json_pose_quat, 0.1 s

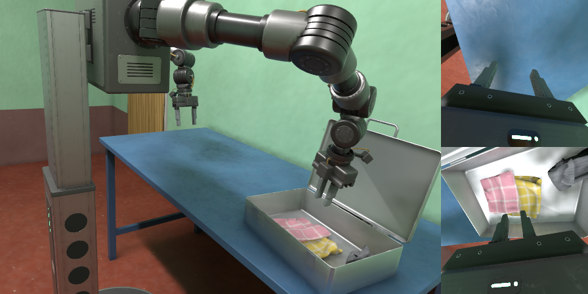R 451 -503 162, 4 21 -98, -9 -97 -22, 25. L 435 285 192, 1 -21 -98, 100 4 0, 70. Base. Camera -268 -1038 541, 54 79 -29, 84 -54 8
{"right": {"position": [0.451, -0.503, 0.162], "rotation": [0.108, -0.993, 0.045, -0.014], "gripper": 0.025}, "left": {"position": [0.435, 0.285, 0.192], "rotation": [0.076, 0.690, 0.716, -0.071], "gripper": 0.070}, "base": [0.000, 0.000, 0.000]}

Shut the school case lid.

{"right": {"position": [0.451, -0.503, 0.173], "rotation": [0.105, -0.992, 0.066, -0.019], "gripper": 0.030}}
